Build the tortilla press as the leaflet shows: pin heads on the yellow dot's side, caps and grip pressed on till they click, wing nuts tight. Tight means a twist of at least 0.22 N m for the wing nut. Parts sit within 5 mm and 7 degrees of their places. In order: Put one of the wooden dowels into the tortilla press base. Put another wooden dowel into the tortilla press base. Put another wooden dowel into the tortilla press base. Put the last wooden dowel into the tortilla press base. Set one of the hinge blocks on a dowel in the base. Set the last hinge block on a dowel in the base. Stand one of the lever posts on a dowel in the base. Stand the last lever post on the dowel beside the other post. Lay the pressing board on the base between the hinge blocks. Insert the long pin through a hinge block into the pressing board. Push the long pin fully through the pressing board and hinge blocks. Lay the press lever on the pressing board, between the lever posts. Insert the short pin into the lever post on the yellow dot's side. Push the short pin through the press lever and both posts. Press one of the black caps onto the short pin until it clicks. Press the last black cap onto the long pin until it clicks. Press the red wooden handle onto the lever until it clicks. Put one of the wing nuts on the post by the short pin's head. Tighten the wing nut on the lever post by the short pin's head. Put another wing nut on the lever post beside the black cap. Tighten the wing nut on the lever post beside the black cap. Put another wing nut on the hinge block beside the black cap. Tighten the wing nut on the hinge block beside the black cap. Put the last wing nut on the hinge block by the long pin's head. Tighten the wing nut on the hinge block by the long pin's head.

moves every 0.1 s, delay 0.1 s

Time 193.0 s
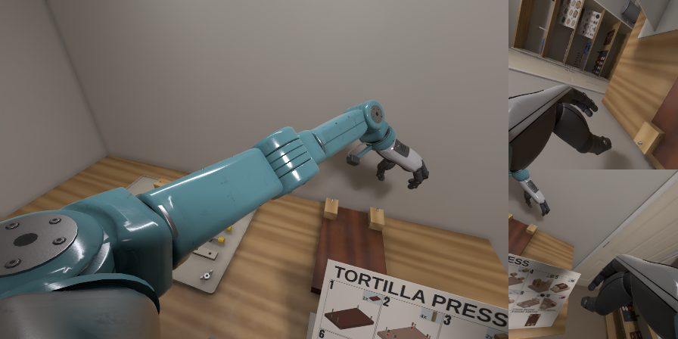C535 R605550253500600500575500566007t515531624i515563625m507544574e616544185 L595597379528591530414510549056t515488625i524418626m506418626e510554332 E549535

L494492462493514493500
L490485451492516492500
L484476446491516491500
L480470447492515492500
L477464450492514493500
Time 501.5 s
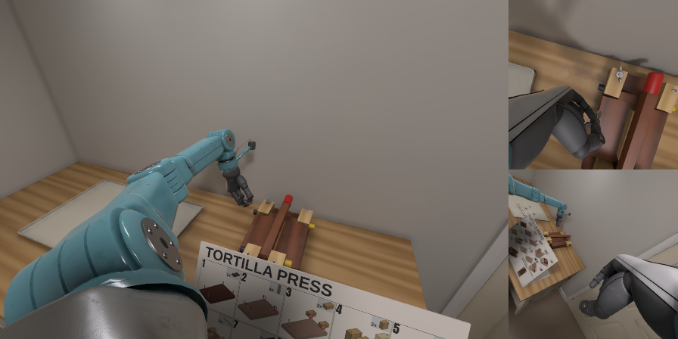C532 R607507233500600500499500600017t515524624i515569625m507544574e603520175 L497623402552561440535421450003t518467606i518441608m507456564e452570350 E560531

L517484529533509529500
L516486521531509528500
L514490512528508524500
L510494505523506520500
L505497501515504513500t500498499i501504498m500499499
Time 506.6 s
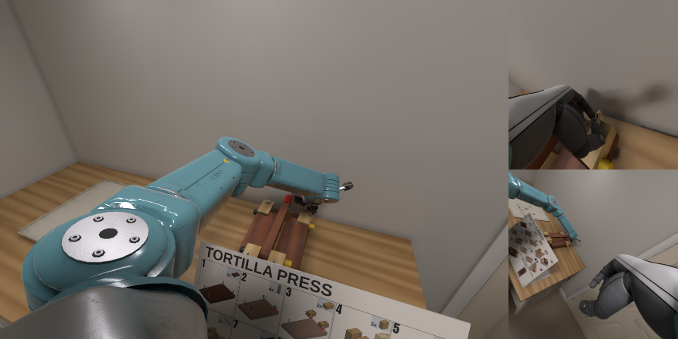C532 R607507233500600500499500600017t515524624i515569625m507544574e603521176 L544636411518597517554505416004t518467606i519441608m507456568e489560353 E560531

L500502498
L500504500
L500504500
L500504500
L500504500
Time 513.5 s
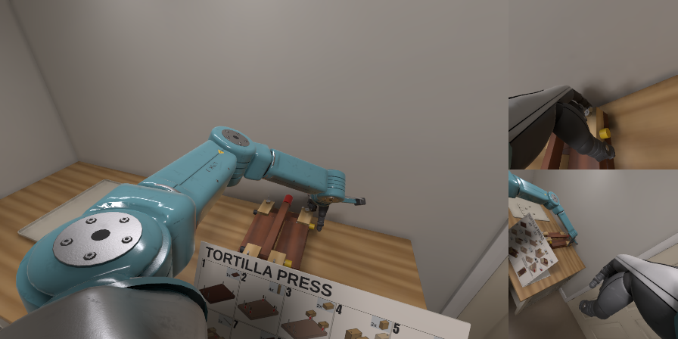C532 R607507233500600500499500600017t515524624i515569625m507544574e603520175 L549634397500600500505500400056t515499625i514401625m507457574e486555354 E560531

L477500495i500508501
L476501507i498508501
L484501519
L495500524
L509500521i498497499
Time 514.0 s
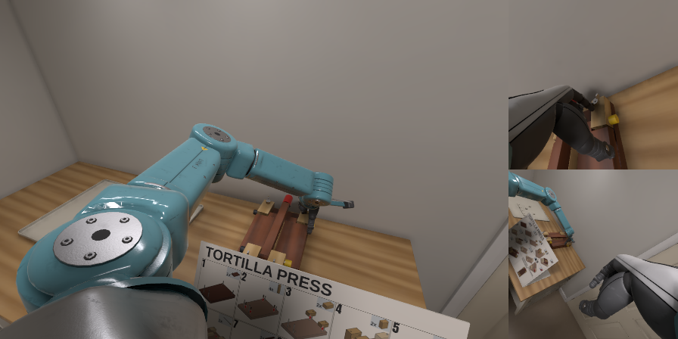C532 R607507233500600500499500600017t515524624i515569625m507544574e603521176 L541634397500600500504500400050t515499625i516411626m507457574e478554356 E560531

L518500514i498495499e523501497
L523500501i499494499
L522500490i501494499
L514500480i502496500
L503500475
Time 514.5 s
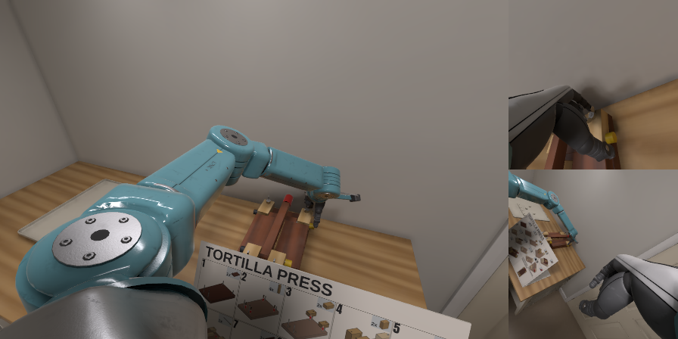C532 R607507233500600500499500600017t515524624i515569625m507544574e603520176 L548634401500600500505500400053t515499625i513405624m507457574e486555354 E560531

L491499478i502503501
L481500486i502506502
L476500499i500508502
L477501511i498508501
L486501520i498504500
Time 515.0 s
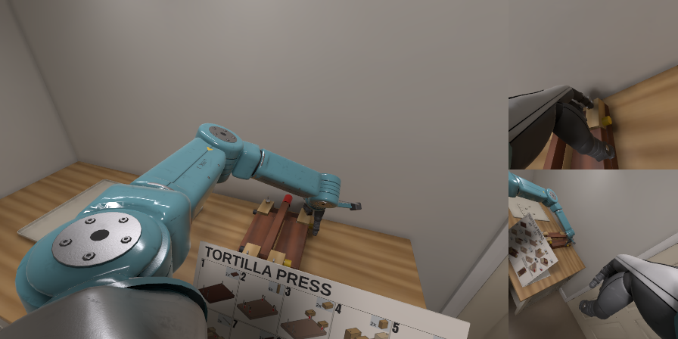C532 R607507233500600500499500600017t515524624i515569625m507544574e603520176 L544633394501600501504500400053t515499625i518405626m507457574e479554356 E560531

L498501524i497500499
L512500517i498497499e519501498
L519500509i498494499e521499496
L518499501i500493499
L513500496i501494500
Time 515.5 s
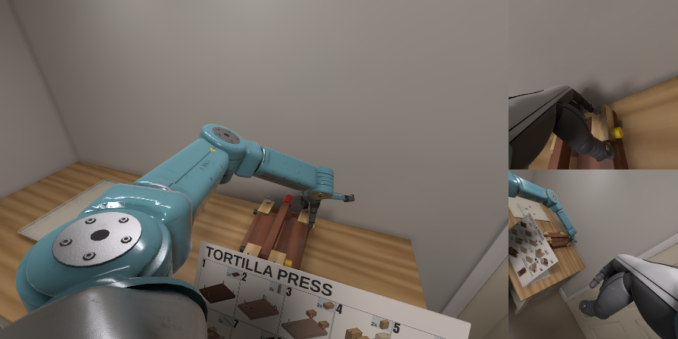C532 R607507233500600500499500600017t515524624i515569625m507544574e603520176 L545634402500600500505500400050t515499625i513411625m507457574e483554355 E560531

L509500493
L508500492i503499500
hold
Li503503501
Li503505501
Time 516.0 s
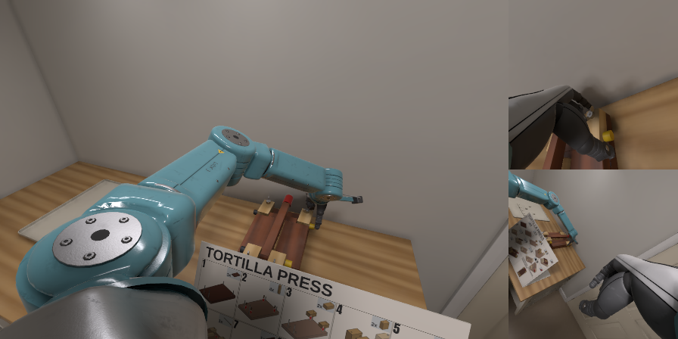C532 R607507233500600500499500600017t515524624i515569625m507544574e603521175 L548634401500600500506500400055t515499625i514402624m507457574e486555354 E560531

hold
Li503506501
Li502507502
L501500499
L499500502i502507502
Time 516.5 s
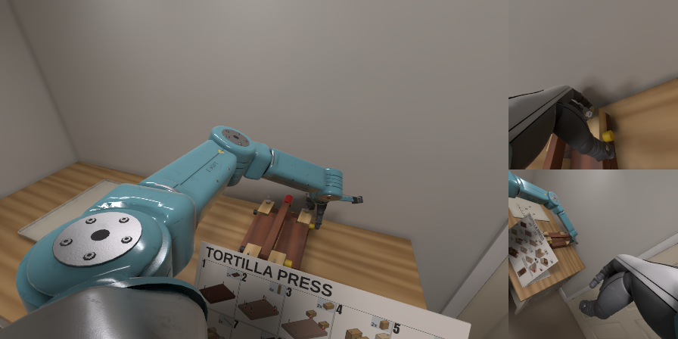C532 R607507233500600500499500600017t515524624i515569625m507544574e603521175 L548634401500600500506500400054t515499625i515404625m507457574e486555354 E560531

L498497503t500497499i500502500
L499492501t500494495i499499500
L500488500500502501500t500490488
L500487500501503503500t501489484
L499490502502505506500t501490487i500499500
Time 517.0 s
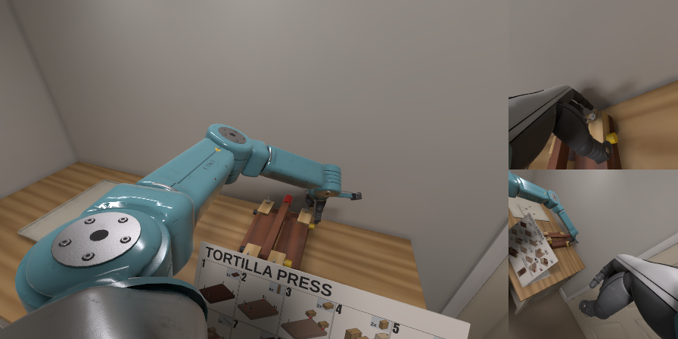C532 R607507233500600500499500600017t515524624i515569625m507544574e603521176 L548631402500600500504500400046t515492619i515405626m507457574e485553355 E560531

L499494504504508509500t501488493
L499498506505510510500t501490497
L498501507506510511500t500495499i500499500
L497504507506510510500t500497500
L497505507506510510500t500498500i500499500
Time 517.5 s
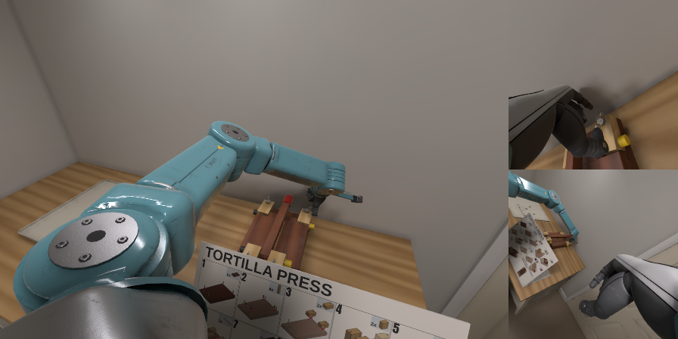C532 R607507233500600500499500600017t515524624i515569625m507544574e603521176 L546628404485599508490507401031t517476606i515404626m507457574e487552355 E560531

L497505507506510510500t500501500i500499500
L498505507507510510500t500502500
L497506507507510509500i500499500
L497507506508510509500
L497507505508510508500t500504500e505502499
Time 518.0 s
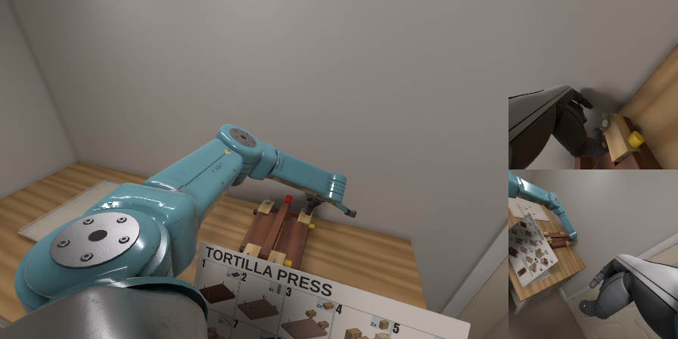C532 R607507233500600500499500600017t515524624i515569625m507544574e603521176 L544631409471593524470515406032t517476606i515402626m507457574e489554354 E560531

L498507504508510508500t500499499i501511502m500500499
L499505503506507506500t500503500i500501500m499500500
L499504501503504503500t500499500i500504499
L500501501501501501500i500506493
L500500500i500509491
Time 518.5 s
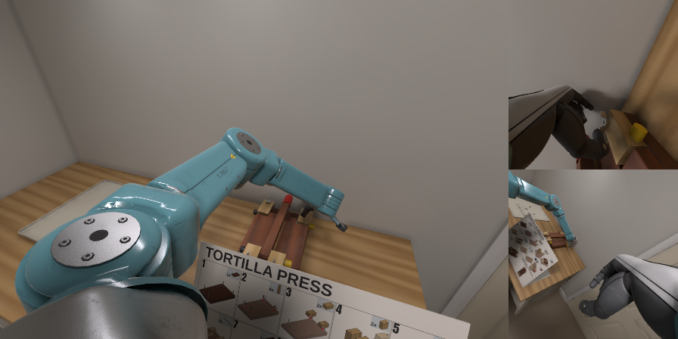C532 R607507233500600500499500600017t515524624i515569625m507544574e603521176 L543633411465585538455520413032t517479606i515406626m506457574e491556353 E560531

Li500510485m501500500
Li501510487
Lt499505500i501510492
Li501510497
Li501506499
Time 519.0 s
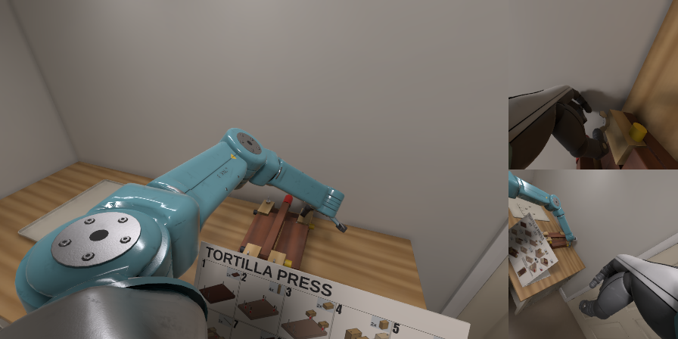C532 R607507233500600500499500600017t515524624i515569625m507544574e603521176 L543633411464585539455520413023t517478606i516425608m507457574e491556353 E560531

Li501505500
Lt501493499i501506498m500500499
Lt502483496i503514494m500500497
Lt501497500i500500501m499500500
Lt501500501m500500501
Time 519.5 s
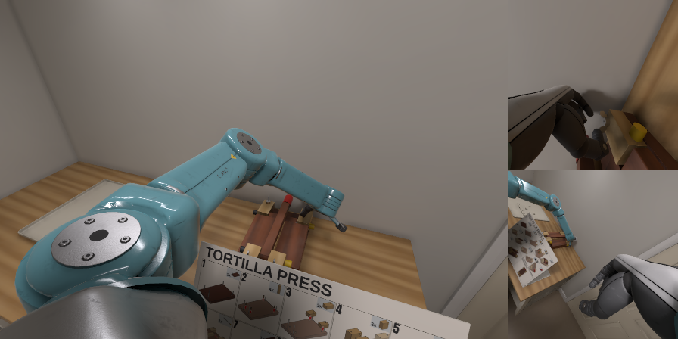C532 R607507233500600500499500600017t515524624i515569625m507544574e603521176 L543633411464585538455520413013t517475605i518438605m507457573e491556353 E560531

Lt500502502i498494503m500500502
Lt500498499i500504498m500499500
Lt500490496i502512494m500500497
Lt500500501i500498500m500500501
Lt500502502
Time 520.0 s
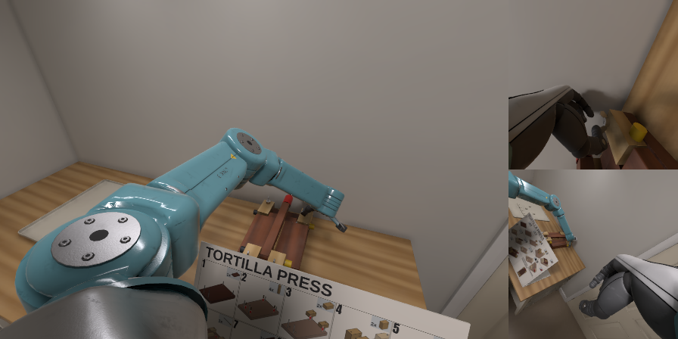C532 R607507233500600500499500600017t515524624i515569625m507544574e603521176 L543633411464585539455520413008t517471605i518440605m506456573e491556353 E560531

Lm500500502
hold
hold
L500504500
L500508500
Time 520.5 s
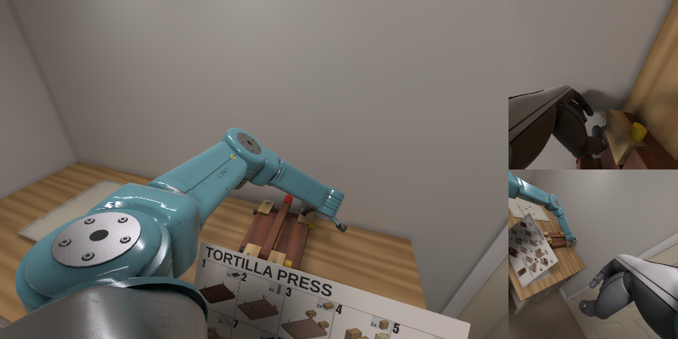C532 R607507233500600500499500600017t515524624i515569625m507544574e603521176 L543633411464585539455521413013t517472607i518433607m506457574e491556353 E560531

L500509500499501500500
L500508501498503501500
L500505501496507503500
L500503501494512505500
L499501501492516505500
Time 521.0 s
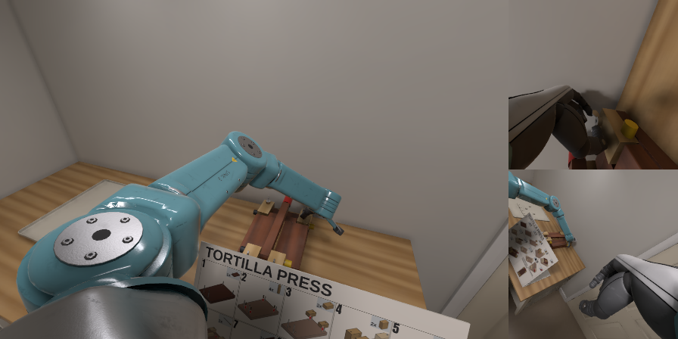C532 R607507233500600500499500600017t515524624i515569625m507544574e603521176 L544637411465586537448515416013t518473607i518433607m506457574e491557353 E560531

L499501501492517505500
L499500501495511503500e487500503
Le488509501
L499500501499501500500t498500500e488514500
Li500501501e489515499
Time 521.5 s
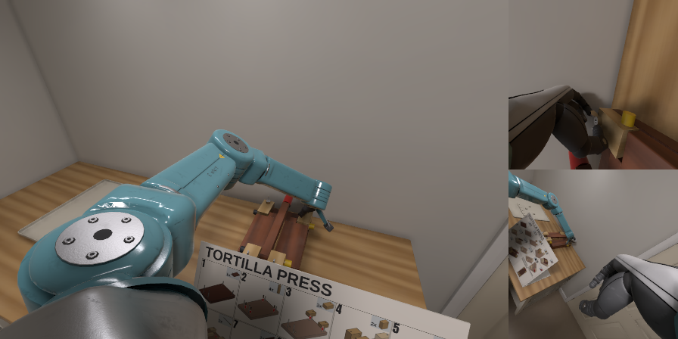C532 R607507233500600500499500600017t515524624i515569625m507544574e603521176 L544637411467587536433505426013t519473607i517433607m506457574e485557354 E560531

Le491516498
Lt497500499e491516497
Le492516497
Lt497500500e493516497
Li500501499e494516496
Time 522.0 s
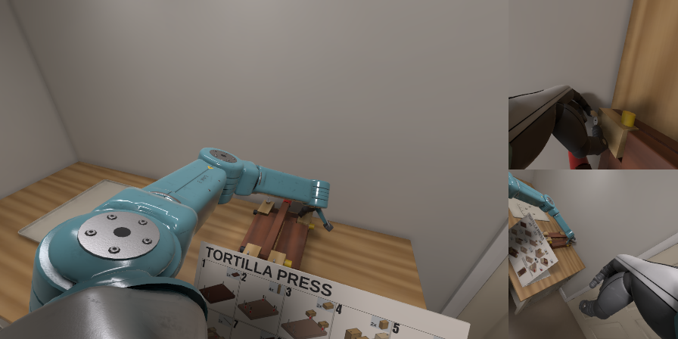C532 R607507233500600500499500600017t515524624i515569625m507544574e603521176 L544637411467587536433505426013t518473606i517433608m506457574e481565353 E560531

Lt497500500e494517495
Le495517494
Le496517494
Le497517493
Lt497499500e497518492
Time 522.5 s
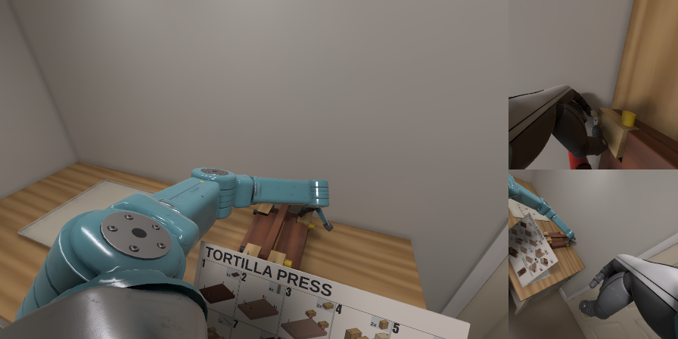C532 R607507233500600500499500600017t515524624i515569625m507544574e603520176 L544637411467587536433505426013t518473606i517434608m506457574e478574351 E560531

Le499518491
Le500518491
Le501519490
Lt498498500i500502499e501519489
L499500501498508501500t500497499i501503499m500500499
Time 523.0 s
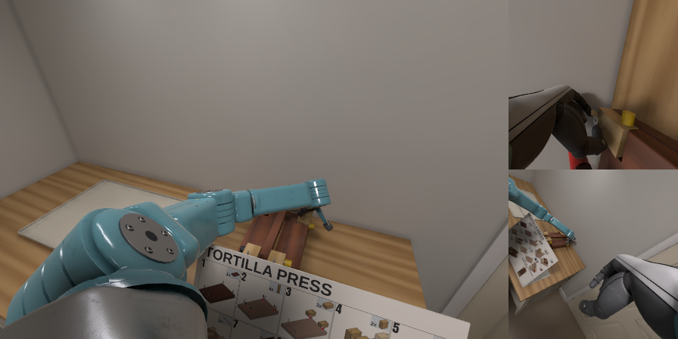C532 R607507233500600500499500600017t515524624i515569625m507544574e603520176 L543637411467587536433505426012t517473606i517434608m506457574e478583346 E560531

L501502500496518502500t500493497i501506497m500500497
L499500502501496499500t501489496i501509496m500500497
L498499502503487498500m500500497
Lt499490497i501506499m500500497
L501502501t499491497m500500497
